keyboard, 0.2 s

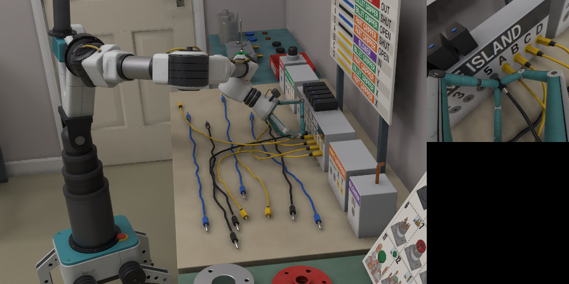R 252 838 1676, 80 55 -23, -60 68 -42, 8, tips 0 -5 162, 12 6 166, -12 7 166. Base. Camera 877, -3 45 89, 100 6 0

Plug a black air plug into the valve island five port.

> d1 w1 l1 x8 thumb 0 2 -1 index -3 -2 -3 middle 3 -1 -2
